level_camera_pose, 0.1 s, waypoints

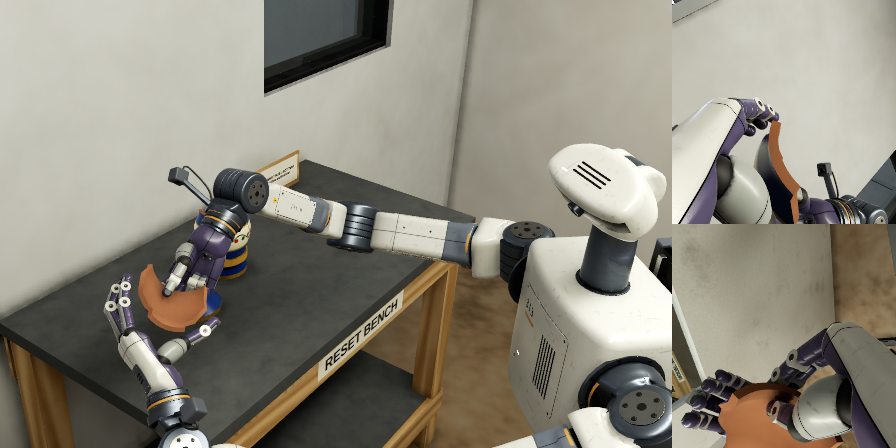R -229 681 974, -21 2 -98, -41 91 11, 2, tips 14 37 124, 24 52 125, 6 55 125, -10 41 57, -22 41 52. L -213 655 923, 25 -38 89, 91 41 -7, 96, tips 14 25 116, 21 -114 119, 4 -116 119, -13 -116 117, -28 -111 98. Base. Camera 1879, 2 49 87, 100 -4 0
R443670493479502402459591511002t500500500i500500500m500500500r500500500l500500500 L447664481525462589591541493096t500500500i500500500m500500500r500500500l500500500 B500500500

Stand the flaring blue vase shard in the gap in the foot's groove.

R443670494479502402459591510000t503512496i498494497m499495498l500500499 L447664481524462589591542493096t501498501i500499500m500499500r500499500l500498498
